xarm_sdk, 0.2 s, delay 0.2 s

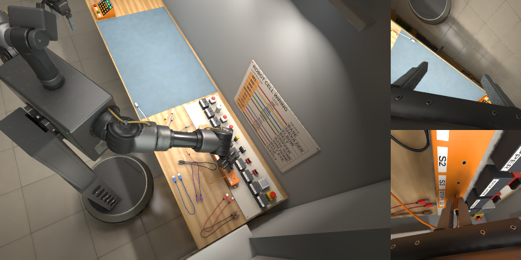R 421 -641 79, -7 -59 -81, 99 -12 0, 11. L 367 437 512, 0 0 -100, 0 100 0, 110. Base. Camera -103 -584 1360, 42 18 -89, 59 -80 11
right.set_servo_cartesian([421.5, -640.5, 79.0, 179.8, 36.1, 83.0])
right.set_gripper_position(84)
left.set_servo_cartesian([367.3, 436.7, 511.9, -180.0, 0.0, -179.9])
left.set_gripper_position(850)
base.move(0.0, 0.0, 0.0)

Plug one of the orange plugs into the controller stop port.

right.set_servo_cartesian([421.6, -640.5, 62.5, 179.8, 36.0, 83.0])
right.set_gripper_position(0)
left.set_servo_cartesian([367.6, 435.9, 511.9, -180.0, 0.0, -179.9])
base.move(0.1, 0.0, 0.0)
